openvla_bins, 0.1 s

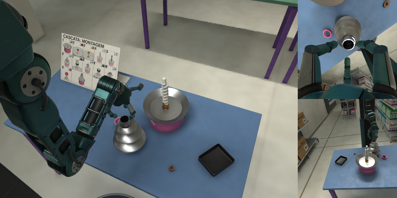R -109 58 1032, 7 66 75, -16 75 -65, 58, tips 0 -38 152, 32 19 152, -32 18 152. Camera 1781, -7 -65 -75

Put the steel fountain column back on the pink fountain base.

128 128 128 128 128 128 100 128 128 128 128 128 128 128 128 128
